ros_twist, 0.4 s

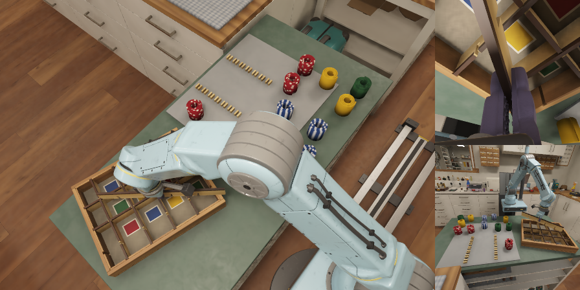R 582 157 120, -1 -2 -100, 67 -74 1, 4. Base. Camera 259 210 910, 34 -29 -89, -75 -66 -7

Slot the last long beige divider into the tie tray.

twist: {linear: {x: -0.032, y: 0.050, z: 0.002}, angular: {x: -0.01, y: 0.03, z: 0.69}}
gripper: {position: 0.000}
cmd_vel: {linear: {x: 0.000, y: 0.000}, angular: {z: 0.000}}
